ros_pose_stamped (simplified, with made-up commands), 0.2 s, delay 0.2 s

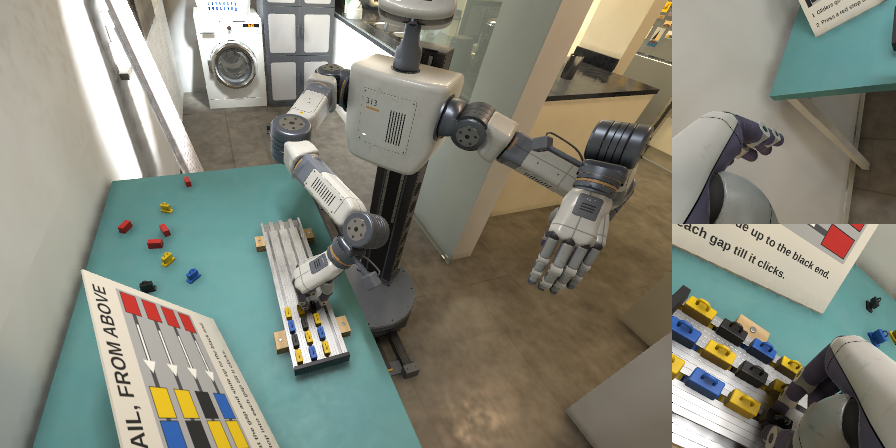R 613 103 41, 0 0 -100, 73 -68 0, 2, tips 15 34 124, 16 55 126, 7 45 62, -10 43 56, -22 42 51. L 406 463 241, 0 0 -100, -100 0 0, 96, tips 15 12 123, 21 -106 124, 4 -106 125, -13 -107 122, -28 -104 102. Base. Camera 973 347 663, -66 -37 -66, -54 84 7
right_pose: {position: {x: 0.6129, y: 0.1027, z: 0.0409}, orientation: {x: 0.918, y: 0.398, z: -0.001, w: 0.001}}
right_gripper: {position: 0.0018}
right_thumb: {thumb_x: 0.0154, thumb_y: 0.0335, thumb_z: 0.1244}
right_index: {index_x: 0.0161, index_y: 0.0553, index_z: 0.1256}
right_middle: {middle_x: 0.0065, middle_y: 0.0453, middle_z: 0.0625}
right_ring: {ring_x: -0.0100, ring_y: 0.0432, ring_z: 0.0561}
right_little: {little_x: -0.0220, little_y: 0.0419, little_z: 0.0508}
left_pose: {position: {x: 0.4060, y: 0.4633, z: 0.2406}, orientation: {x: -0.707, y: 0.707, z: 0.000, w: 0.001}}
left_gripper: {position: 0.0960}
left_thumb: {thumb_x: 0.0150, thumb_y: 0.0120, thumb_z: 0.1231}
left_index: {index_x: 0.0211, index_y: -0.1057, index_z: 0.1242}
left_middle: {middle_x: 0.0040, middle_y: -0.1062, middle_z: 0.1253}
left_ring: {ring_x: -0.0125, ring_y: -0.1069, ring_z: 0.1215}
left_little: {little_x: -0.0281, little_y: -0.1044, little_z: 0.1022}
base: {forward: 0.0000, left: 0.0000, turn_left: 0.000}

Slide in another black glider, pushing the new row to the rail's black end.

right_pose: {position: {x: 0.6169, y: 0.1064, z: 0.0399}, orientation: {x: 0.918, y: 0.398, z: 0.000, w: 0.002}}
right_gripper: {position: 0.0000}
right_thumb: {thumb_x: 0.0178, thumb_y: 0.0464, thumb_z: 0.1207}
right_index: {index_x: 0.0182, index_y: 0.0427, index_z: 0.1205}
right_middle: {middle_x: 0.0065, middle_y: 0.0454, middle_z: 0.0624}
right_ring: {ring_x: -0.0101, ring_y: 0.0434, ring_z: 0.0560}
right_little: {little_x: -0.0216, little_y: 0.0419, little_z: 0.0507}
left_pose: {position: {x: 0.4064, y: 0.4634, z: 0.2402}, orientation: {x: -0.707, y: 0.707, z: 0.000, w: 0.000}}
base: {forward: 0.0001, left: 0.0001, turn_left: 0.000}
